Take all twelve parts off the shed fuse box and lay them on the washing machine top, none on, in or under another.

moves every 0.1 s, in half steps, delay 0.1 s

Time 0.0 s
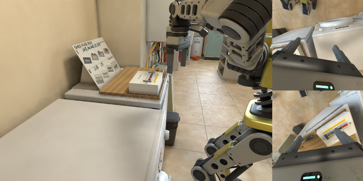C523 R552548509500600500440500420110e611512545 L539551423500600500440500420110e558501353

hold
B504500506
B515500520
B529501538
R494502500 L496502500 B541502552
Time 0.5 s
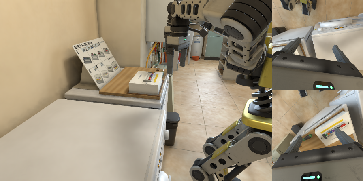C523 R547548508500600500443500418110e607512545 L537551421500600500443500418110e558501353

B546502559
B545502558
B538502550
B526501534
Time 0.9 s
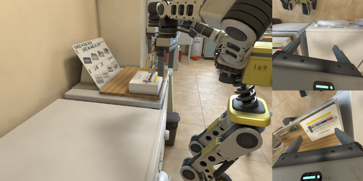C523 R518548501500600500459500409110e568512549 L525551414500600500459500409110e559501350

B511501515
R506498501 L504498501
hold
hold
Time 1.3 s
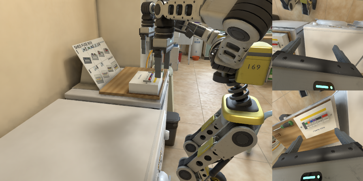C523 R514548499500600500462500408110e563512548 L524551412500600500462500408110e559501349

hold
hold
L500500500
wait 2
R500496500 L500496500
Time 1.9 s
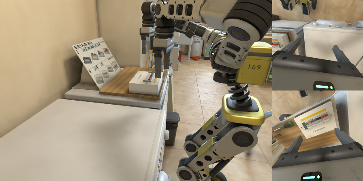C523 R514548499500600500462500408110e564512548 L524551412500600500461500408110e559501350

R500484500e500484500 L500484500e500484500
R500468500e500466500 L500468500e500468500
R500454500e500456500 L500454500e500456500
R500446500e500452498 L500446500e502452502
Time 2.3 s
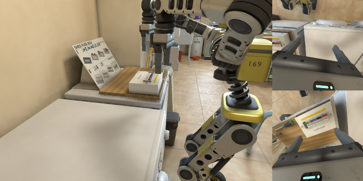C523 R514542499500600500462500408110e564506548 L524545412500600500461500408110e559495350

R500448500e500454498 L500448500e502454502
R500458498e500458500 L502458500e500458500
R500460498e500458500 L500460500e500458500
R500460500e500458500 L500460500e500458500
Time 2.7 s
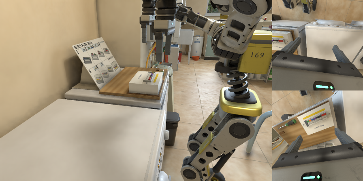C523 R515533499500600500462500408110e564499548 L524536412500600500461500408110e559488350

R500462500e500460502 L500462500e498460500
R500470500e499464504 L500472500e496464497
L500486500
hold
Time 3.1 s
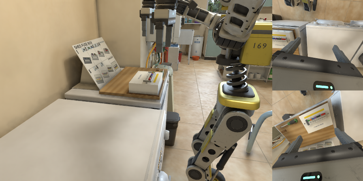C523 R515525499500600500462500408110e563490548 L524529412500600500462500408110e559479349

hold
hold
hold
E499500
E483502
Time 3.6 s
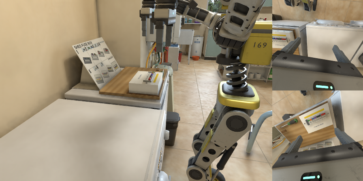C523 R515526499500600500462500408110e564490548 L524529412500600500461500408110e559479350

E456506
E427510
E412513
E421512
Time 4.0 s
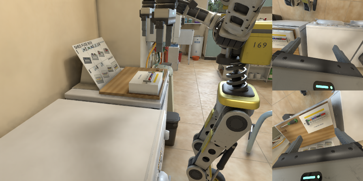C523 R515526499500600500462500408110e564490548 L524529412500600500461500408110e559479350

E448508
hold
hold
hold
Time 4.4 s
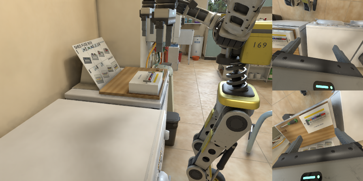C523 R515526499500600500462500408110e564490548 L524529412500600500461500408110e559479350

hold
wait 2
R501502504500502500495
R505506509500506500491e509492510
R508514514500510500500
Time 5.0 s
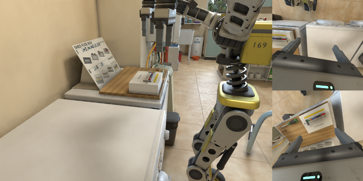C523 R515526499500600500461500408101e564489549 L524529412500600500462500408110e559479350

R510520520500516500495
R515526529500522500500
R517530537500526500496
R521536544500530500500
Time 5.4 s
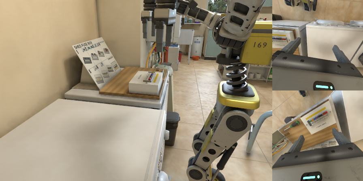C523 R517531505500600500449500414092e568491556 L524529412500600500462500408110e559479350

R524540547500532500495
R524544549500534500500
R524544549500536500495
R524542549500536500500
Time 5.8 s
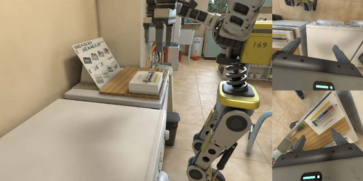C523 R522539515500600500430500429082e575496565 L524529412500600500461500408110e559479349

R524542549499534498496
R524542549499534498500
R524542549500536500495e541514534
R524544549500536500500
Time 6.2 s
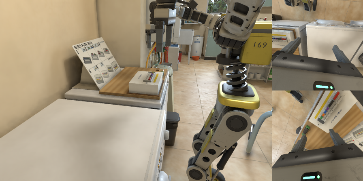C523 R527547524500600500415500447078e580499571 L524529412500600500461500408110e559479349

R524542549500534500495
R524542549500534500500
R524542549500536500496
R524542549500536500500
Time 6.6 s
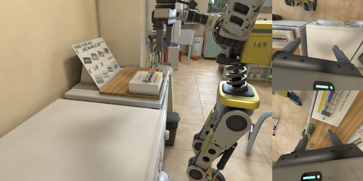C523 R533558536500600500403500474064e592505579 L524529412500600500462500408110e559479349

R525544551500536500496
R524544549500534500500
R524544547500534500500
R523546543500532500500
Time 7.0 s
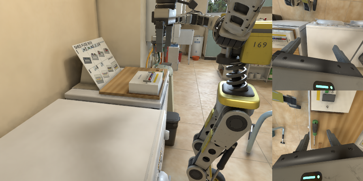C523 R538567546500600500400500500060e601509584 L524529412500600500461500408110e559479349

R520546540502528499500
R516546535502522499500
R515546529500518500500
R510544520500512500500
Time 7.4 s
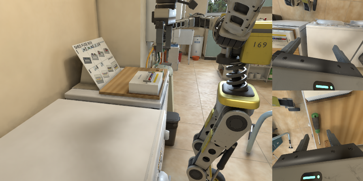C523 R542577554500600500402500519060e607513586 L524529412500600500461500408110e559479349

R506540513500506500500e502506499
R502532508500504500500
R501524504
R501518502500500500500
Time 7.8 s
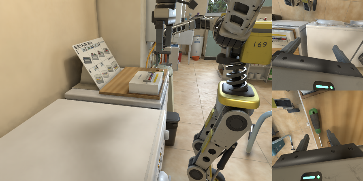C523 R543585557500600500403500524060e607515586 L524529412500600500462500408110e559478349

R501512502
hold
R500502500
hold
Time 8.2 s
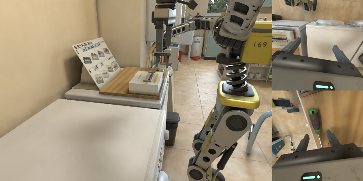C523 R543587557500600500403500524060e607516586 L524529412500600500461500408110e559478349

hold
R500502500
R500506500
R500514500
R501522502
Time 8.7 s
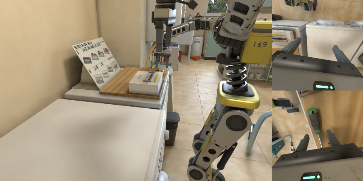C523 R543589557500600500403500524060e607516586 L524529412500600500461500408110e559478349

R502528501
R502534501
R501536502
R499536502
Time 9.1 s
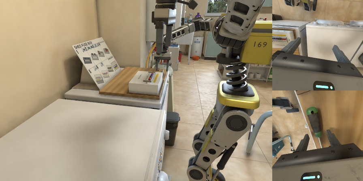C523 R543595558500600500403500524060e607518586 L524529412500600500461500408110e559478349

R499530502
R500524500
R500516500
R500510500
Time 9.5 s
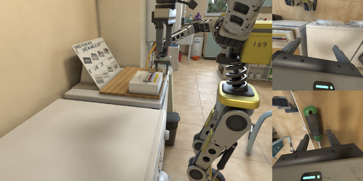C523 R543601558500600500403500524060e605521585 L524529412500600500461500408110e559478349

R500504500
hold
hold
R500500500500500500460
R500500500500500500460
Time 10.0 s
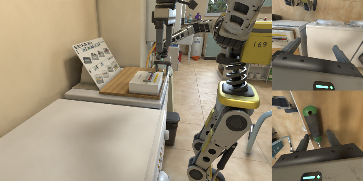C523 R543601558500600500403500524059e605521585 L524529412500600500461500408110e559478349

R500500500500500500460
R500500500500500500472
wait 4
R500496500
R500492500
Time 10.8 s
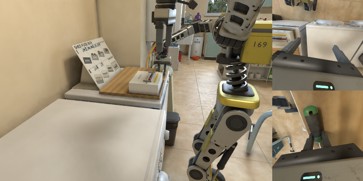C523 R543601558500600500403500524027e605521585 L524529412500600500461500408110e559478349

R500484500
R500476500
R500468500498500501500
R499460498496500501500
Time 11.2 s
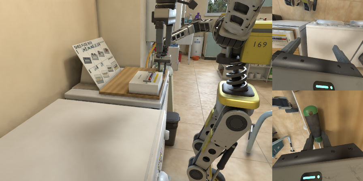C523 R543598558500600500403500524027e606520585 L524529412500600500461500408110e559478349

R496452495492500502500
R495450491488502503500
R494448487483502505500
R496450485477502507500
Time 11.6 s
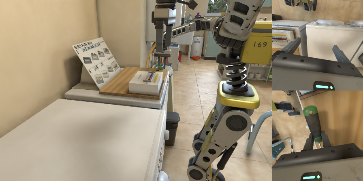C523 R542586556497600491403500525027e610517586 L524529412500600500462500408110e559478349

R493450481471504508500
R490450478469504509500
R489450476467504509500
R491448476465504510500
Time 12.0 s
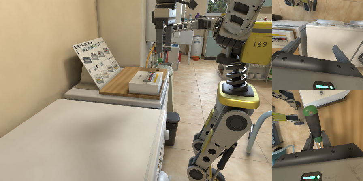C523 R541575551491595470404499528027e615516587 L524529412500600500462500408110e559478349

R491448477465504510500
R489448476466504512500e518496503
R488450474466504512500e515496502
R488452474465504510500
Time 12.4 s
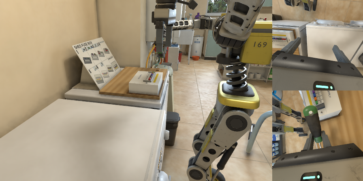C523 R539564546482583447405499531027e619516587 L524529412500600500461500408110e559479349

R487456470466504512500
R486460465468504511500
R485464456468506511500
R484470452468506513500
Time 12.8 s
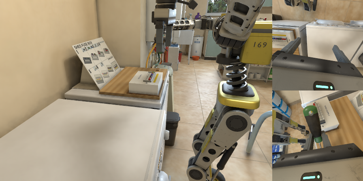C523 R536556539474566430406499534027e621517588 L524529412500600500461500408110e559479349

R485478448466508514500
R482480445467508516500
R482482445469508515500
R482480443468508513500
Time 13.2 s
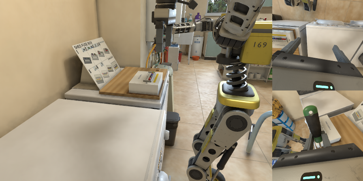C523 R532552529465547419408498539027e622520587 L524529412500600500461500408110e559479349

R482480443468508513500
R482482445469508515500
R484484451471506515500e489524497
R485484456474506512500
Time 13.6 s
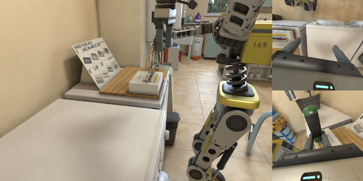C523 R528547516456521413411499545027e620526587 L524529412500600500462500408110e559479350

R488486464479506508500
R490490474483504507500
R495494483489502505500
R497496488493502504500
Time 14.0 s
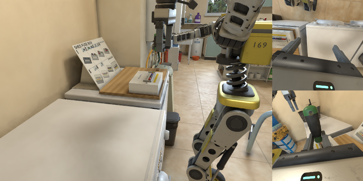C523 R526545510452508412412500548027e618531586 L524529412500600500461500408110e559479350

hold
hold
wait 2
L498500499502498499500
L495500497506496500500
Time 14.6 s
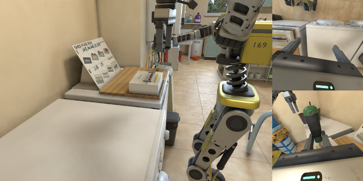C523 R526545509452506413412500548027e618532586 L524529412500600500461500408110e559479350

L493498496510492499500
L491498496512490499500
L487498498516488498500
L483500499520488496500
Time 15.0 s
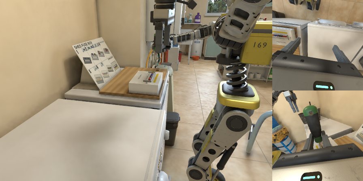C523 R526545509452506413412500548027e618532586 L522528412501600508467508406110e559486346

L481502499524486495500
L480504502525486493500
L477506509524488491500e476572488
L476506517526490490500e467578495
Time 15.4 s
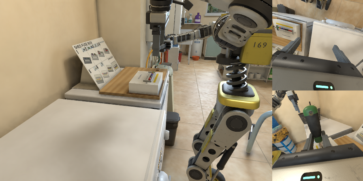C523 R526545509452506413412500548027e618532586 L518528412503597523476523406110e557496343

L476508526528492488500e459580503
L476508534525496487500e454580513
Re500502500 L476508546523500485500e441576527
L477506558521504486500e432568540
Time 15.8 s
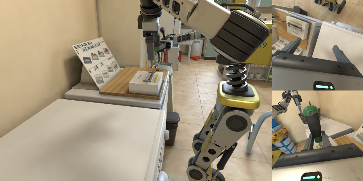C523 R526545509452506413412500548027e618532586 L513530418510589544485545412110e546516345

L480500570517508487500e426558552
L487496579513512486500e422542564
L492490588506516490500e419524575
L498486594500518494500e420508585
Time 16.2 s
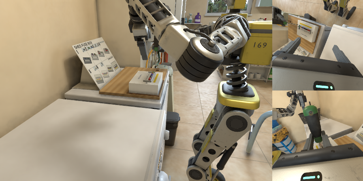C523 R526545509452506413412500548027e618532586 L509530431521582552485556418110e533525354

L505482598495520497500e424494592
R500500500 L513480596490520501500e430476599
L520478592487520504500e442462596
L523476589482518509500e451450599
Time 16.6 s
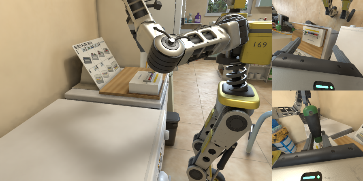C523 R526545509452506413412500548027e618532586 L510527451531584545475553419110e517524374

Re500498500 L525476582479516514500e463440596
L530478575478514517500e476432590
L529482565476510519500e486436583
L526484555477508521500e495434578
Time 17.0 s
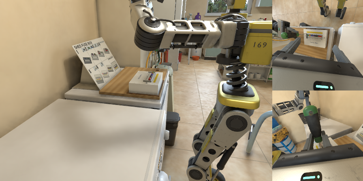C523 R526545509452506413412500548027e618532586 L516521471526593525459535416110e508508399

L524486547479506521500e503436570
L522488540481502522500e509440562
L518488532483502521500e513448552
L514490527485500519500e515454544
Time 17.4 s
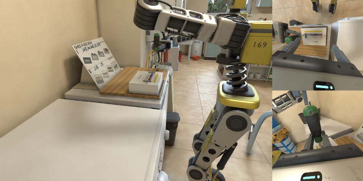C523 R526545509452506413412500548027e618532586 L521519481512599509452514413110e510495412

L510494520488500516500e514464535
L506496515491500513500e511474524
L505496509494500508500e508482514
hold
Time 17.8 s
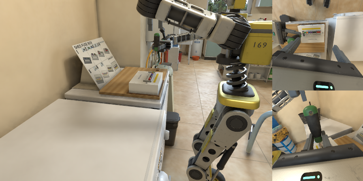C523 R526545509452506413412500548027e618532586 L523517485501600501451501413110e512489419

hold
hold
L502500508500500500483
L503500518500500500466e507486510
